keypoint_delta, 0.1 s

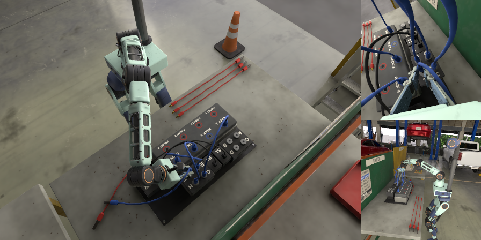R 18 969 307, 54 78 30, 49 0 -87, 16. Base. Camera 1161, -1 87 50, 100 1 0

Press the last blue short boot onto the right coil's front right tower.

R499502500503500492495500507 B500500500
